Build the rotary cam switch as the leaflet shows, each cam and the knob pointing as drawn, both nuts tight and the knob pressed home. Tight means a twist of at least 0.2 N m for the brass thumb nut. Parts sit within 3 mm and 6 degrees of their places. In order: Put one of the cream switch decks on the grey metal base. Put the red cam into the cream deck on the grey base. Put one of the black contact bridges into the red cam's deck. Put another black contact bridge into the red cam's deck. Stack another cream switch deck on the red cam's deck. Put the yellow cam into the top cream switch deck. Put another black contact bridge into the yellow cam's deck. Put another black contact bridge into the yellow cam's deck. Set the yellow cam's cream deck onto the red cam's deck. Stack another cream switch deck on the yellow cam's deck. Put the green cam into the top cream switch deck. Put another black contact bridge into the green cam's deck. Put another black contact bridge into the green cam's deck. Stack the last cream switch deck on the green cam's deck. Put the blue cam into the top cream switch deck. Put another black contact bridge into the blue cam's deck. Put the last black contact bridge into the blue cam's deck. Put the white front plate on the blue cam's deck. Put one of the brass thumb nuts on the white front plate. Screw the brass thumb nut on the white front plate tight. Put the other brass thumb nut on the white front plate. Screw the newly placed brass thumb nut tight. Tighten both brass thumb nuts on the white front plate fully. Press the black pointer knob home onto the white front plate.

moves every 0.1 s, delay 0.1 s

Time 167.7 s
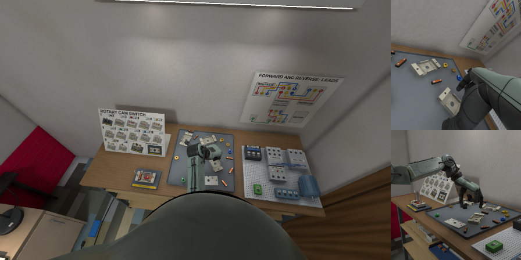C552 R520720367499600501585501553055t520505648i519607650m508552589r487549579e497663261

R515510502500510500500
R512509501500507499500
R508506501500505499500
R503504500
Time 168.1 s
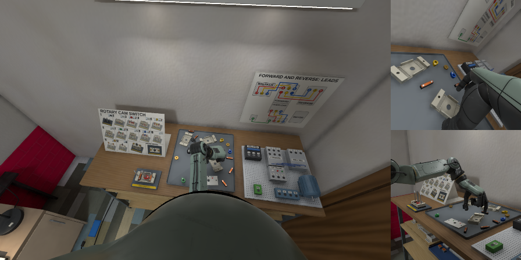C552 R527724367499600501593500538055t520505648i519607650m508552589r487549579e498662266

hold
R500500499
hold
R500500500
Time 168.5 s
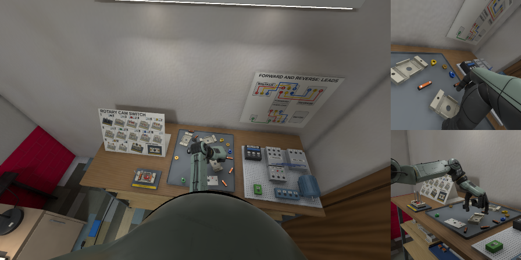C552 R527725367499600501593500537055t520505648i519607650m508552589r487549579e498662266

Rt500498501i501503501m500500505r500499501
Rt499493501i503509501m499504524r500498516
Rt500487500i506513500m497528549r498513546
Rt500485499i507511500m497556552r497547563
Rt500489498i505510498m498567534r496576547
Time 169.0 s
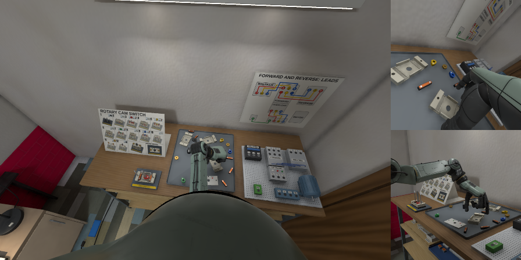C552 R527725367499600501593500537069t519498649i522616651m507557616r486546599e498662266

Rr499557521
Rm500523501r501529501
Ri500501500r501513498
hold
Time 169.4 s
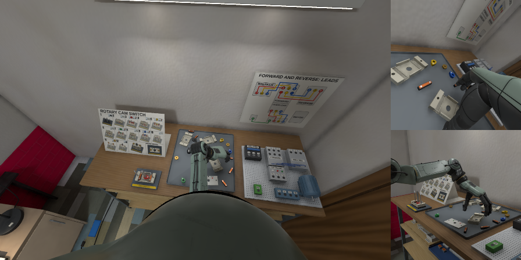C552 R527725367499600501593500537115t519488648i527625649m505623650r484617647e498662266

hold
hold
R500502500t500507501i500497501m501497500r500497500
R500504500t500508501i500493501m501494500r500493500
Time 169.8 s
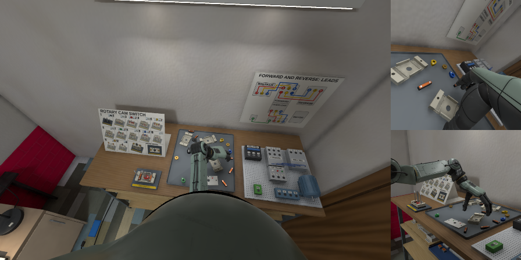C552 R527725367499600501593500537115t519487647i527626649m505625650r484626645e498662266

R500506500t500509501i500490501m500490500r500490500
R501508500t500506500i500490500m500489500r500490500
R501509500t500505500i500490500m500489500r500490500
R500509500t500506500i500496500m500495500r500495500
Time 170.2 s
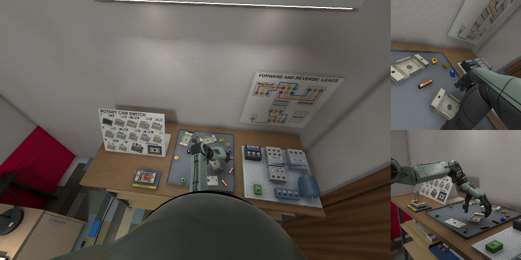C552 R528728367499600501593500537096t519498649i527613650m505614650r484614645e498662267

R500509500t500506500i500496500m500495500r500495500
R500508500t500507500i500495500m500495500r500495500
R500506500i500491500
R500505500499500501500t500506500i500496500m500495500r500495500
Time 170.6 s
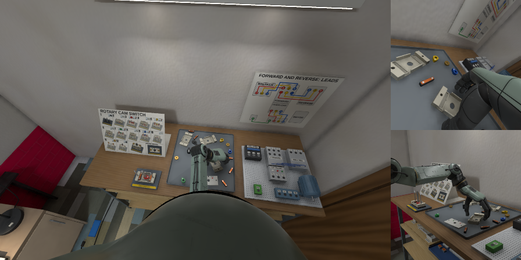C552 R527732367499600501593500537084t519504649i527608650m505607650r484608645e498662267

R500504499t500505500i500496500m500495500r500495500
R501502499t500505500i500496500m500495500r500495500
R500501500t500504500m500495500r500495500
Rt500501500i500501500m500499500
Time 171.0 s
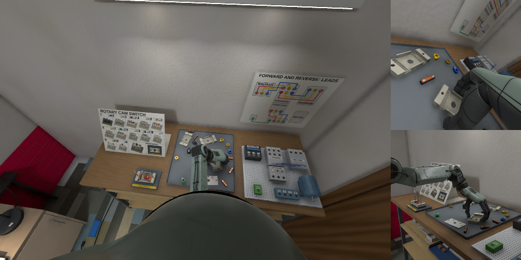C552 R528733367499600500593501537072t519511649i527601650m505601650r484602645e498662267

Rt500505500i500498500m500498500
Rt500501500i500499500
Rt500504500i500496500m500495500r500496500
Rt500504500i500495500m500495500r500495500
Rm500495500
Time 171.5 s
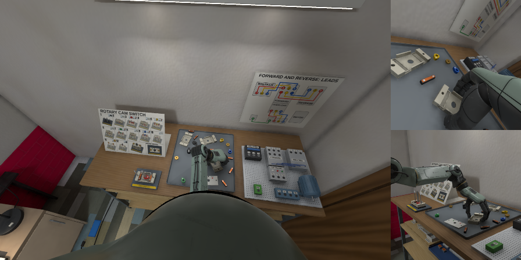C552 R527733367499600500593501537063t519515649i527598650m505596650r484597645e498662268

Rt500501500i500499500m500499500
Rt500505500i500497500m500498500
Rt500509499i500495499m500497499r500495500
Rt501514498i500492499m500495499
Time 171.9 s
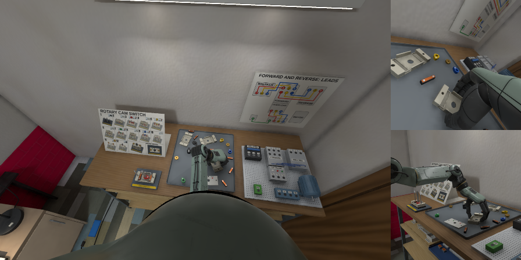C552 R527733367499600500593501537054t519520649i527593650m505593650r484593645e498662268

Rt501514498i500492499m500495499r500495500
hold
Rt501514498i500491499m500493499r500497500
hold
Ri500491499
hold
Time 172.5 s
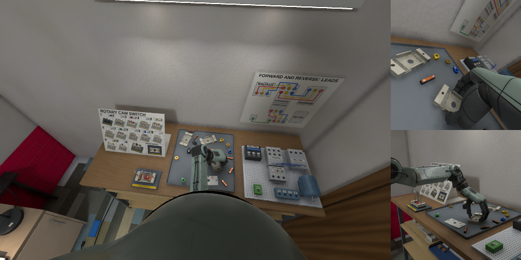C552 R527733367499600500593501537051t520522648i527592650m505592650r484586645e498662268

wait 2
R500495500
R500489500
R499486499
R497484499
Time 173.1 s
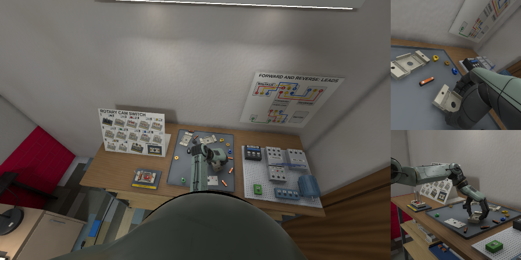C552 R527730367499600500593501537051t520522648i527592650m505592650r484586645e498662267

R491485498500498500500
R485488497500495500500
R477489494500492500500
R469488492500489500500
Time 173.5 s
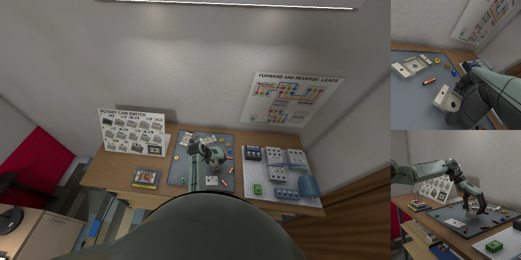C552 R522724366499600501591501541051t520522648i527592650m505592650r484586645e497662264

R464488490500487500500
R462488491500487500500
R460488490500487500500
R460487490500487501500
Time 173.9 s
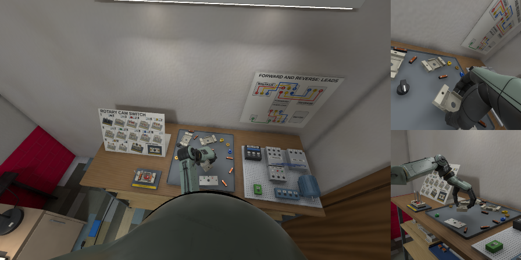C552 R506719362499600501581500558051t520522648i527592650m505592650r484586645e496664257

R461487491499486501500
R461487491499486501500
R461487491500487501500
R460487491500487501500
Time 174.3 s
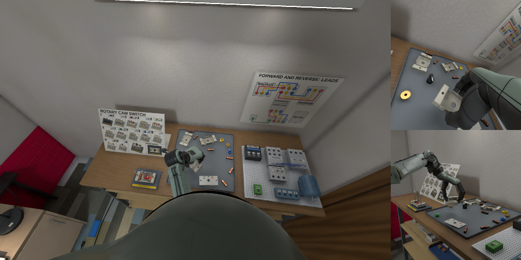C552 R489713358499600501568500574051t520522648i527592650m505592650r484586645e495664251

R460487491499486501500
R460486492499486501500
R460486491500487501500
R460486491500487501500
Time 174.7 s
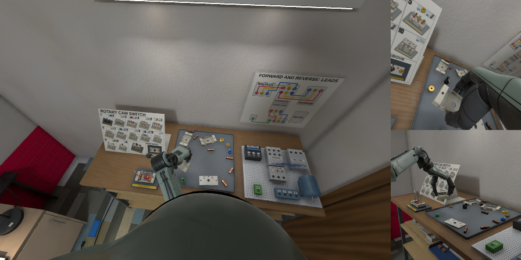C552 R471707354499600500551500586051t520522648i527592650m505592650r484586645e495664249

R461486491499487501500t500515498
R462487491499487501500
R466490492500488500500
R470493494500490500500
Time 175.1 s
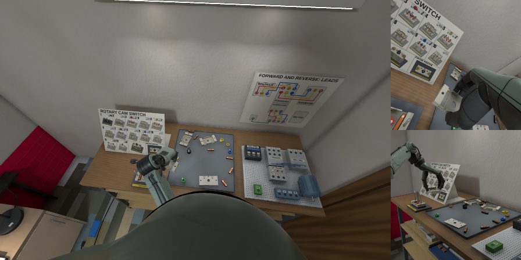C552 R454701350499600500533500594051t520522649i527592650m505592650r484586645e494664250

R472496494500493501500
R473499494500495501500
R474501494499495501500
R475501494499495501500
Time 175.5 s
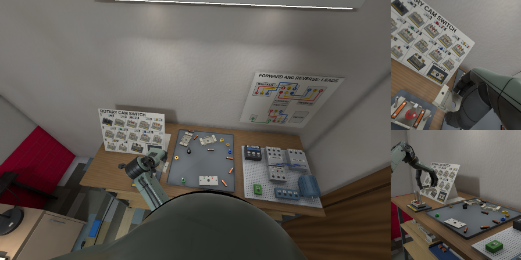C552 R440700347499600500522500598051t520522649i527592650m505592650r484586645e490664252

R475501494500496501500
R475501494500496500500
R476501494500495500500
R477500494500495501500
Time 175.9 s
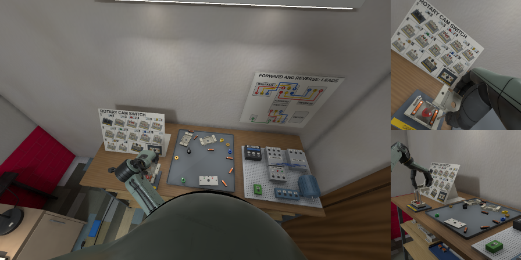C552 R430701345499600500516500599051t520522649i527592650m505592650r484586645e488663254

R482501496
R487502497500498500500
R491504497
R493505498
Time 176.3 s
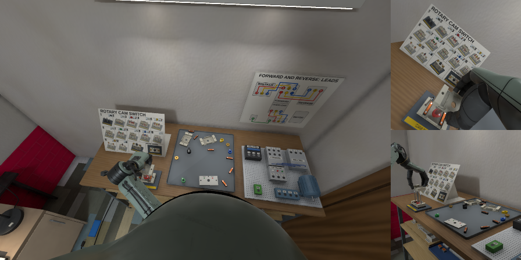C552 R423702343499600500512500599051t520522649i527592650m505592650r484586645e485663255

R494504499
R495503499500500501500
R497503499
hold
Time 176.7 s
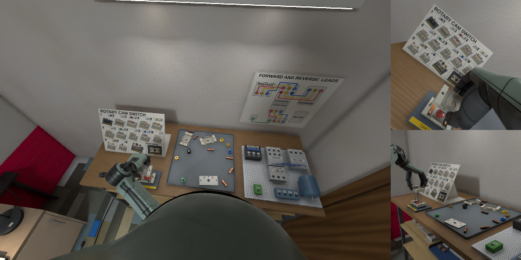C552 R420704342499600500512500599051t520522649i527592650m505592650r484586645e484663256

hold
R500499500
hold
R500500500
R500502500
R500503499499500499500
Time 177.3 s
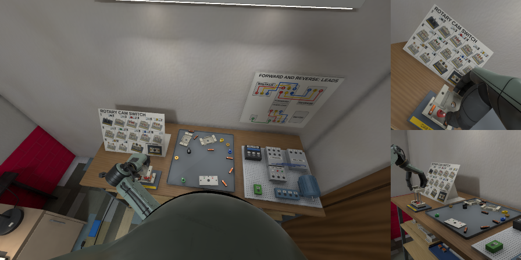C552 R420704342498600500512500599051t520522649i527592650m505592650r484586645e484663256

R500503499
R499503500500500500500
R500503500
hold
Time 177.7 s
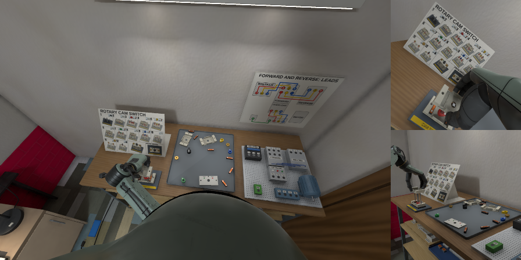C552 R420706342499600499512501599051t520522649i527592650m505592650r484586645e484663256

hold
hold
R500500501
R500501501
R500502500
